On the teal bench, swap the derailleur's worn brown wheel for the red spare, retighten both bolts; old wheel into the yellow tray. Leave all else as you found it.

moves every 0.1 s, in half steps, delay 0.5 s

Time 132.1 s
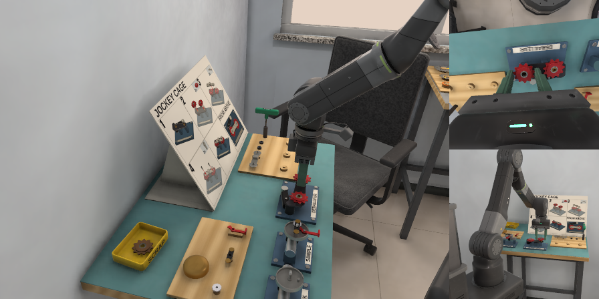C532 R550647446500600500474500403045e592518402

R502508498
R502508498
hold
hold
R502500498
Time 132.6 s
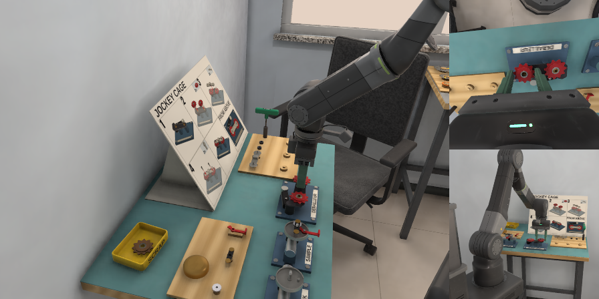C532 R550648446500600500474500403045e591518402

hold
hold
R502500498500500500513
hold
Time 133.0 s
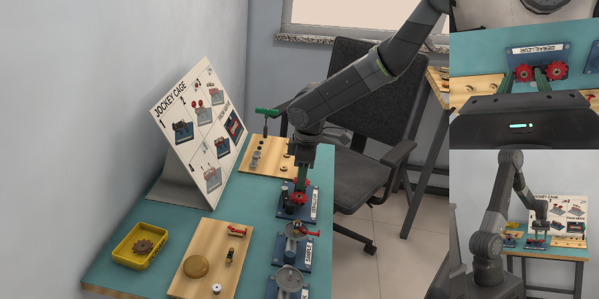C532 R550649446500600500474500403045e591519403

hold
hold
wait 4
R500484500
R500472502
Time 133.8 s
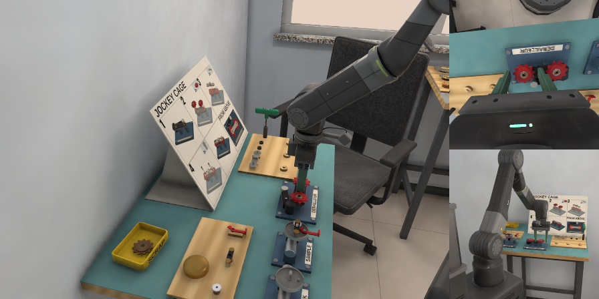C532 R550649446500600500474500403058e590519403

R491468514
R477472532500500500470
R459484556
R446492576
R441498583
R441502581
R447502572
